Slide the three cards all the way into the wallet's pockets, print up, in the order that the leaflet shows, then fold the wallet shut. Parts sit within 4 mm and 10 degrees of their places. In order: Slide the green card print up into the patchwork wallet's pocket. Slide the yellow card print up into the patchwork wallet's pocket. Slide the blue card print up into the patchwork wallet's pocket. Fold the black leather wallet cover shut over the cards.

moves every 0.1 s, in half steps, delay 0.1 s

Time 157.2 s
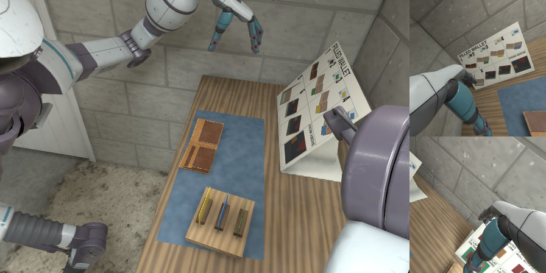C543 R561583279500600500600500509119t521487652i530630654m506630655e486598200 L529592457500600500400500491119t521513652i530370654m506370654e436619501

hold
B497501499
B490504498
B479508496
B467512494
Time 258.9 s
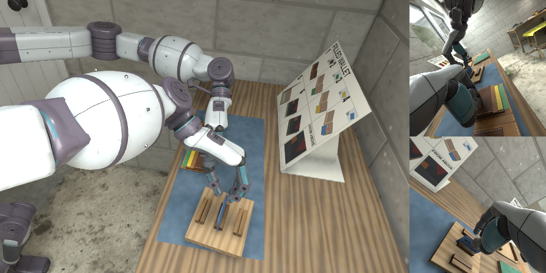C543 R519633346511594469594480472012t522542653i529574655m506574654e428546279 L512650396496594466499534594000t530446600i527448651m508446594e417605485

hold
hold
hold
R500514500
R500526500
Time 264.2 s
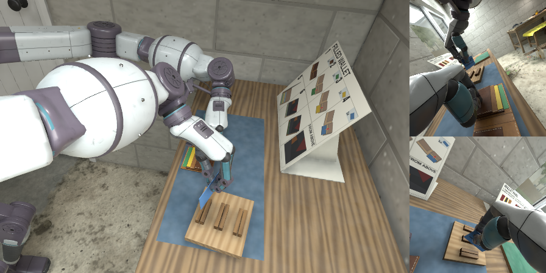C543 R510628352511599487579484441000t522551653i529566655m506567654e428545279 L512650396496594466499534594000t530445600i526441653m508446594e417604485

R473492524519530494500 Li500499500
R473494524519530497500 Li500501499
R476494524519530497500e502500511
R479496521519530494500 Li500501499
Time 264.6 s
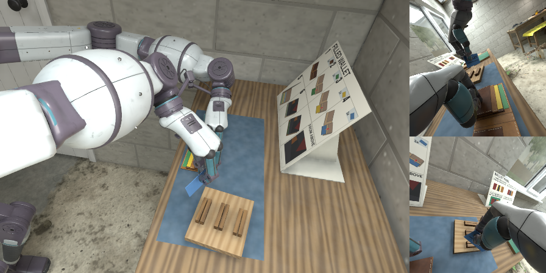C543 R505626357513599498564490423000t522551653i529566655m506567654e429546280 L512651396496594466499534594000t530446600i526441653m508446594e417605485

R483498520519530494500 Li500500499
R486498518519530494500 Li500499500
R488500516520530496500
R489500515520530496500
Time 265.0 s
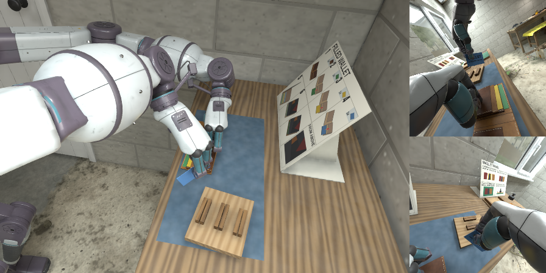C543 R502626362519598509545499411000t522551653i529566655m506567654e430548282 L512651396496594466499534594000t530446600i526441653m508446594e417605485

R491502514520530496500 Li499499500
R492502512519530494500 Li499498500
R492504512519528494500
R494504511519528494500
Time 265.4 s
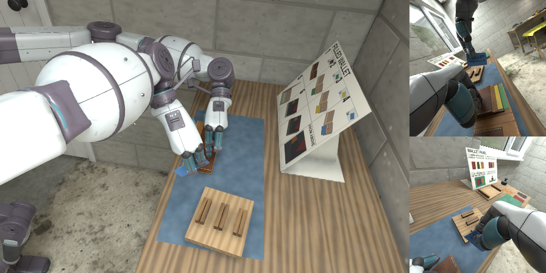C543 R500626365526595518526511404000t522551653i529566655m506567654e431551281 L512651396496594466499534594000t530446600i526441653m508446594e417605485

R492504509520530496500 Li499498500
R492504509520530496500 Li499497501
R492506509520530496500
R492506509519530494500 Li499498500
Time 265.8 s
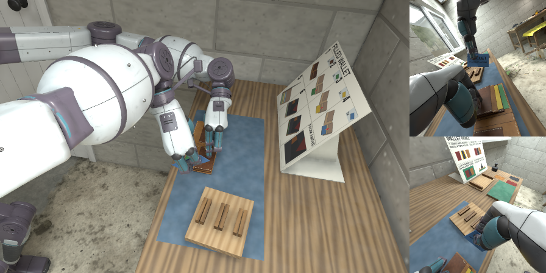C543 R499627367534591525506524403000t522551653i529566655m506567654e432554280 L512651396496594466499534594000t530446600i526439654m508446594e417605485

R494506511519530494500e502510496
R492506512520528496500 Li500501500
R492506512520528496500 Li499499500
R491508514520528496500 Li499500500
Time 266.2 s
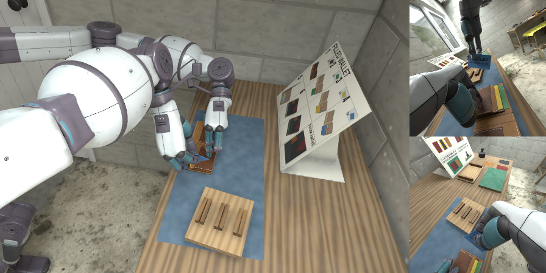C543 R498628369543585529487538408000t522551653i529566655m506567654e432557279 L512651396496594466499534594000t530445600i526439654m508446594e417605485

R492506515519530494500 Li500501500
R490506516519530494500
R490508519520530496500
R489508521520528496500
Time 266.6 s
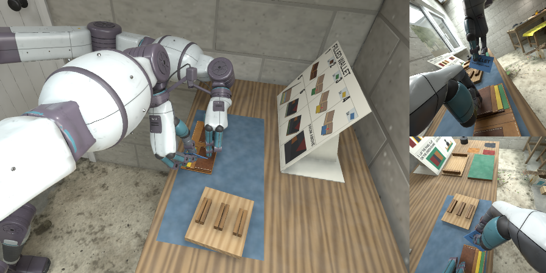C543 R496629373553579530470551419000t522551653i529566655m506567654e433561279 L512651396496594466499534594000t530445600i526439654m508446594e417605485

R487508522520528496500
R484510527519530494500 Li500501499
R482512531519530494500e505510512
R481510536519528494500 Li500503499
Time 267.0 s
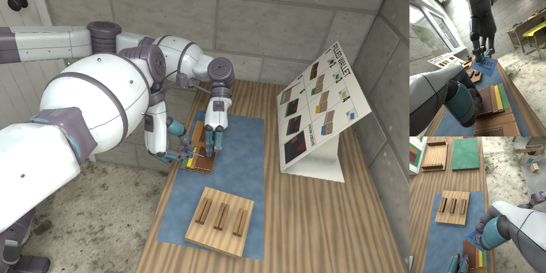C543 R494630378563573528457562435000t522551653i529566655m506567654e434564281 L512651396496594466499534594000t530445600i526439654m508446594e417605485

R481510536522528494500 Li500502500
R481514536522530494500 Li500503499
R482514534520530496500
R482514534520528496500t503526489i500480491m501493497 Li500501499
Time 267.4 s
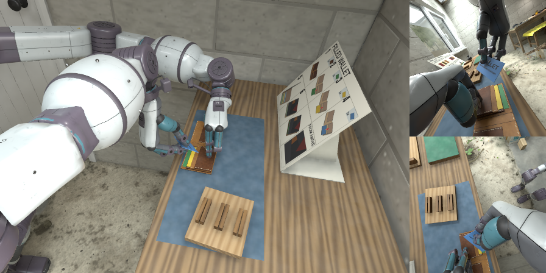C543 R490633385571566523448572455000t522551653i529566655m506567654e435567283 L512651396496594466499534594000t530446600i526441653m508446594e417604485

R485516532519528494500
R487520527520530493500 Li500499500
R492520521520530493500i491485493m500489495
R493520514520528496500
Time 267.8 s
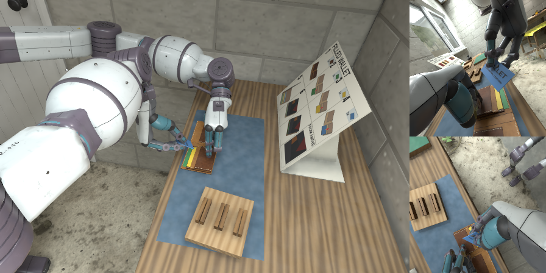C543 R488636391579560516444580477000t520550653i536562654m506570655e437572286 L512651396496594466499534594000t530446600i526441653m508446594e417604485

R497524508520528496500e502520496 Li499499500
R497528505522528494500t509525489i497484492m501488494 Li499498500
R500534503519526494500
R503538500514522495500
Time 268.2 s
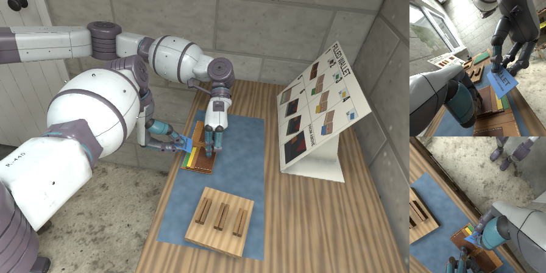C543 R488641392583555508445584500000t518551652i532562654m506569655e437577285 L512651396496594466499534594000t530446600i526441653m508446594e417605485

R504538499510516496500
R503530500t510526490 Li499498501
R502520499
R500510500
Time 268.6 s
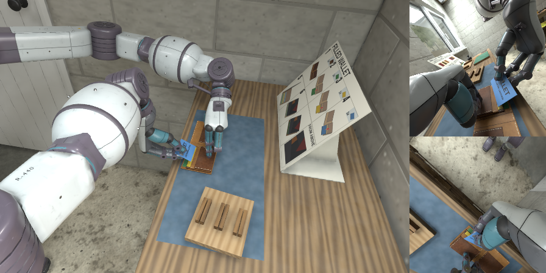C543 R488647392585553504447584508000t519551652i532562654m506569655e437582284 L512651396496594466499534594000t530446600i526439654m508446594e417605485

hold
Li500501500
Rt511526489i497484492m500487493
hold
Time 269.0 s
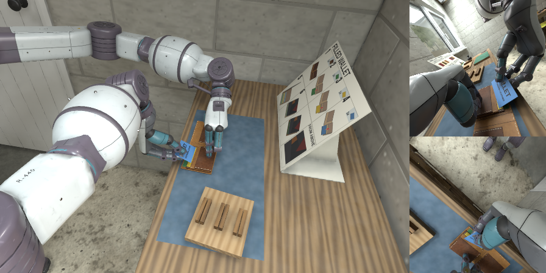C543 R488648392585553504447584507000t519551653i533563654m506569655e437582284 L512651396496594466499534594000t530445600i526440654m508446594e417605485

R502498499503500500500
R502498499506502500500
R500500500506502500500t511526489i495482492
R500500500507502502500 Li500501499
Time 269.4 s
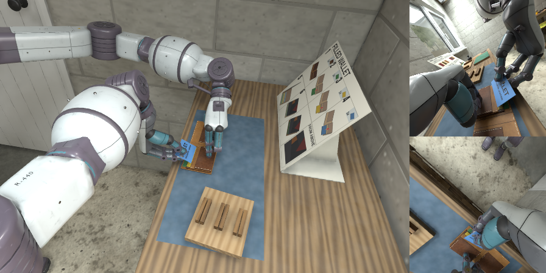C543 R488648392585553505447584510000t520551653i533563654m505569655e437583283 L512651396496594466499534594000t530445600i526440654m508446594e417605485

R499500498508502501500
R500500497511502501500
R502502499511502501500 Li500499500
R502502499510502502500t512526488i498483491
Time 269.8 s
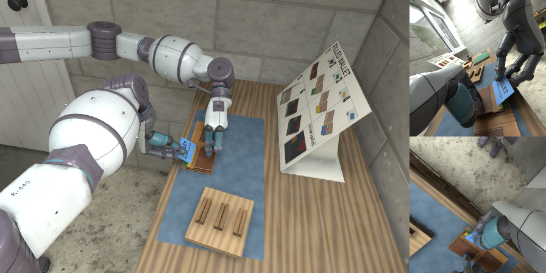C543 R488648391584553507446583517000t520551653i531563654m505568654e436585279 L512651396496594466499534594000t530446600i526441653m508446594e417605485

R500502500510502499500
R502502499510502499500 Li499499500
R503504497510504499500e497506484
R504504499510502499500t506525490m501493497
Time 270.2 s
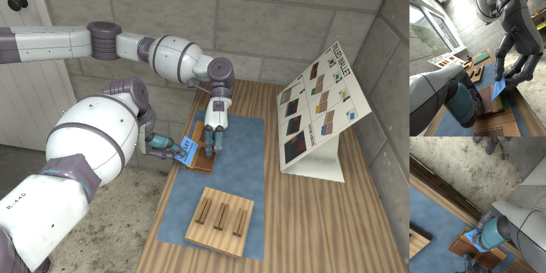C543 R489648391585553509447581524000t525551652i529565654m505565653e435587276 L512651396496594466499534594000t530446600i526440654m508446594e417605485

R504506499508502501500 Li499498500
R503504497507502499500
R503504497t504525489m501493496
R503504497503500500500
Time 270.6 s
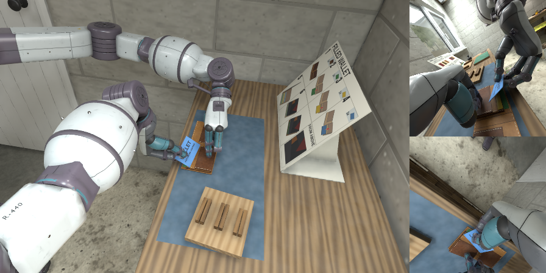C543 R489649391585552510448580528000t525551653i529565654m506565653e435589274 L512651396496594466499534594000t530446600i526440654m508446594e417605485

Li499498501
R502502499
Li499499500
hold
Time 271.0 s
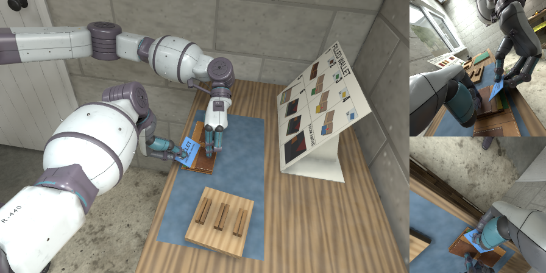C543 R489649391585552511447580529000t525551653i529565654m506565653e435589274 L512651396496594466499534594000t530445600i526439654m508446594e417605485

hold
R500502500t503525489 Li499498501
R497500500
R497500500497498500500
R498498501496496501500 Li500502499
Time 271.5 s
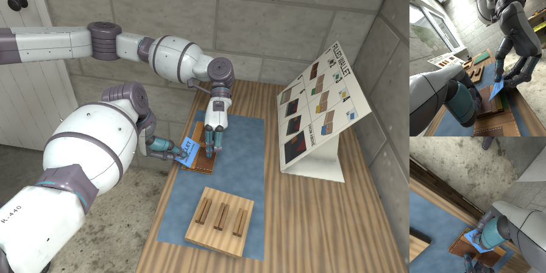C543 R489649391585552511447580529000t525551653i529565654m506565653e435589274 L512651396496594466499534594000t530445600i525437655m508446594e417605485

R500498503493494501500
R501498502490494501500 Li500503499
R500498500487494501500t502525489 Li500504499
R500498500489494502500
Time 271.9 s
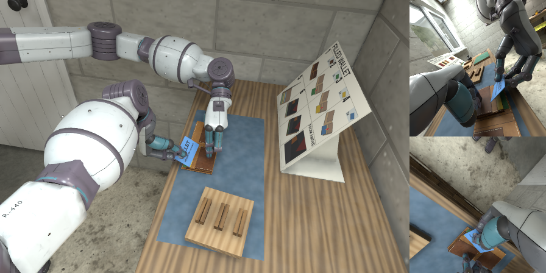C543 R489648391584553511446581522000t525551653i529565654m506565653e435587276 L512651396496594466499534594000t530445600i525438654m508446594e417605485

R498498501489494502500 Li500504499
R501498502490494501500
R500498503489494499500t501524489
R501500502489494502500 Li500503499
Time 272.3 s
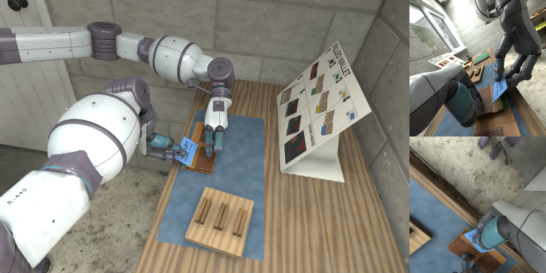C543 R489648391583554511445582513000t525552653i529565654m506565653e436584279 L512651396496594466499534594000t530445600i526440654m508446594e417605485

R500502503489494502500
R504502502489496502500
R506502500489496502500
R507502502489496502500
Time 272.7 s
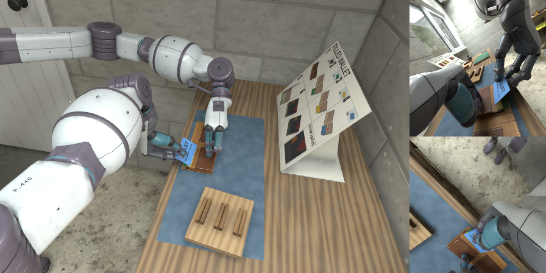C543 R489648392582556510443582504000t525551653i529565654m506565653e437583283 L512651396496594466499534594000t530445600i526440654m508446594e417605485

R506504500490496501500e502486517
R506504500493496501500t500524490i500481492
R504502499494498500500
R502504499 Li500501500
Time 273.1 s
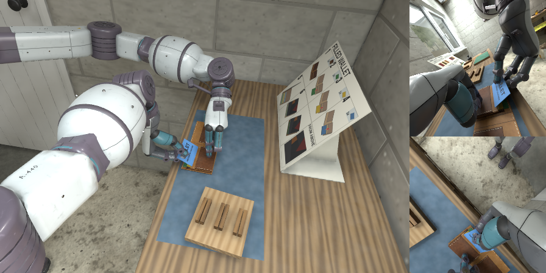C543 R490649392581558509442582497000t525551653i535564654m506566653e437581286 L512651396496594466499534594000t530446600i526441654m508446594e417604485

Rt499526489i491481491
hold
hold
Rt500521492i492485493m500493497
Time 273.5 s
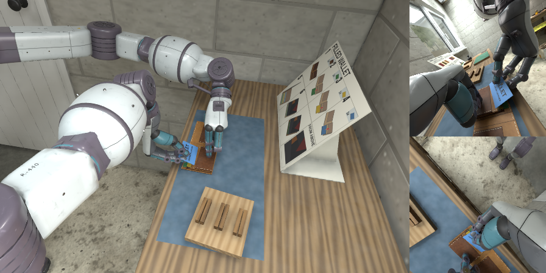C543 R490649391582557508443582496000t523550653i536562654m506567654e437581286 L512651396496594466499534594000t530446600i526441653m508446594e417604485

R500502500501502502500t500517493i493487493m500494497
R501502502504502502500t502515495i496489495m500495497
R501502502504504502500t504513496i500492497
R500502500506504500500t504512496i500493497m500496498 Li499500500
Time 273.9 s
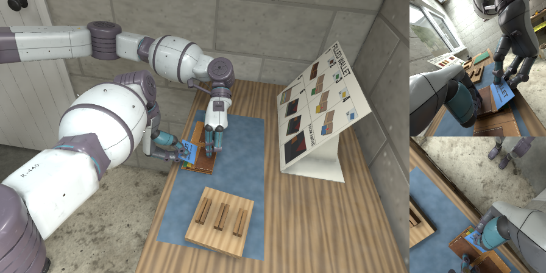C543 R490649392581558508442582498000t520550653i529564654m506567654e437581285 L512651396496594466499534594000t530446600i526441653m508446594e417604485

R498502501506504500500t504511496i500493497 Li500499500
R498502501506504500500t503510497 Li499500500
R498502501506504500500t503509497 Li500501500
R500502500506504500500i499493498m501497499
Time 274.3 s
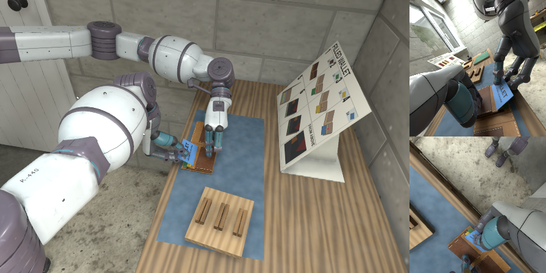C543 R490650392581558508442581503000t521550653i530564654m506567654e437583284 L512651396496594466499534594000t530446600i526440654m508446594e417604485

R500502500506502500500i499494498
R500502500504502499500
R498504501503502500500
Rt503509498
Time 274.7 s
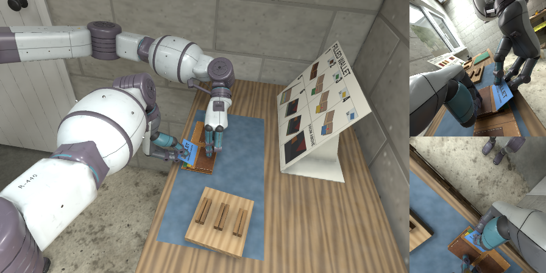C543 R490650392582557508442581507000t521550653i529564654m507567654e437584283 L512651396496594466499534594000t530445600i526440654m508446594e417604485

hold
hold
R500500500
R502500499500502500500
Li500502499
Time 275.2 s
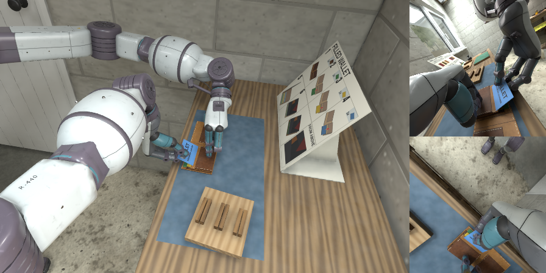C543 R490650392582557508442581508000t521550653i529564654m507568654e437584283 L512651396496594466499534594000t530445600i526440654m508446594e417604485

R503498497497502500500
R503500497497502500500 Li501503499
R503500497498504501500 Li500503499
R503502497500504500500
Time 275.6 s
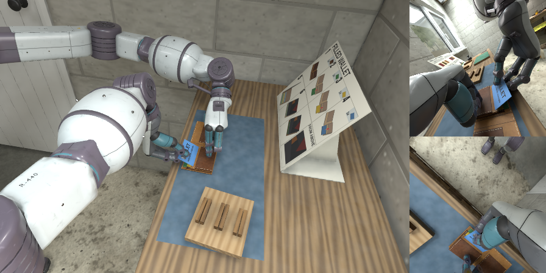C543 R490650391582558506442581508000t521550653i529564654m507568654e437583284 L512651396496594466499534594000t530445600i526441653m508446594e417604485

R503502497 Li500503499
R503504497499502498500
hold
Li500501500
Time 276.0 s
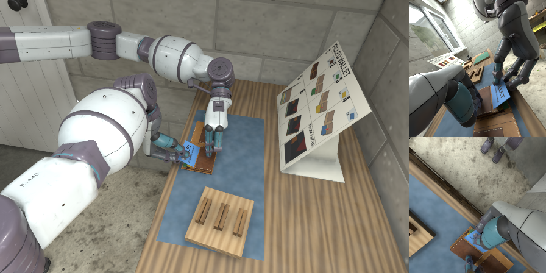C543 R491650391582557504443582509000t521550653i529564654m507568654e437583284 L512651396496594466499534594000t530445600i526441653m508446594e417604485

hold
Rt504508497i500495498 Li500500499
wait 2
Li500499500
R503502500
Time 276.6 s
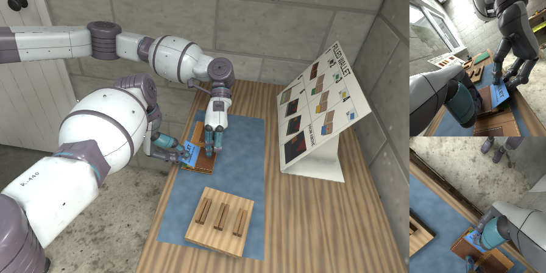C543 R491650391582557504443582509000t522550653i529565654m507568654e437583284 L512651396496594466499534594000t530446600i526441653m508446594e417605485

Li500498500
R503502500
R503500500
R504500499500498500500 Li499498501
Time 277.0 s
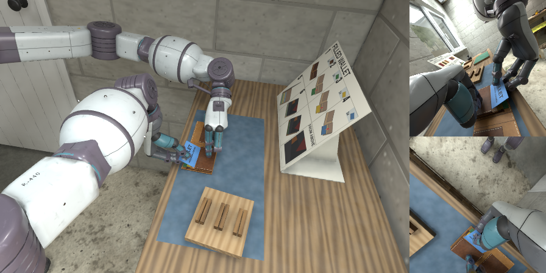C543 R491650391582557504443582509000t522550653i529565654m507568654e437584284 L512651396496594466499534594000t530446600i526441653m508446594e417604485

hold
R504502499
hold
R503502500 Li500501500
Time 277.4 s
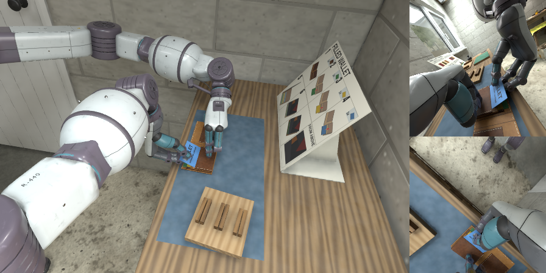C543 R492651391582557505443582508000t522550653i529565654m507568654e437584284 L512651396496594466499534594000t530445600i526440654m508446594e417604485

R503500500
hold
hold
hold
